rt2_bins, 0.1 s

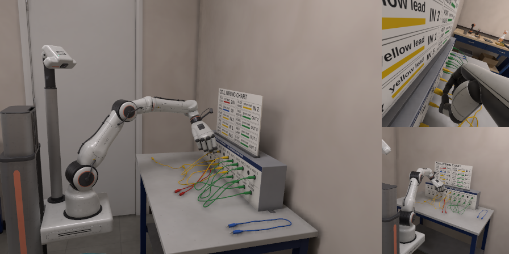R 747 46 128, 34 -4 -94, -13 -99 0, 0, tips 24 55 155, 27 75 158, 9 62 99, -14 58 88, -30 56 80. Base. Camera 66 -1282 573, 37 91 -20, 93 -37 4

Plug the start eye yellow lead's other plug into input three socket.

0 129 128 128 128 128 128 255 128 129 128 128 128 128 128 128 128 128 128 128 128 128 128 128 128 128
